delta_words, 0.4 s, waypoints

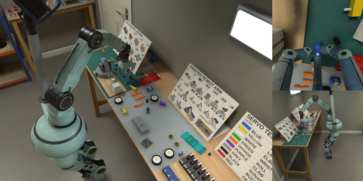R -91 1096 1280, 0 100 1, 98 0 18, 10, tips 0 -13 146, 12 7 146, -10 6 145. Base. Camera 2008, -1 70 71, 100 1 0

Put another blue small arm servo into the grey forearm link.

R left 48 up 63 near 15 tipaway 2 cw 6 tipleft 1 close 10t500506497i493492495m504498498 B501500500
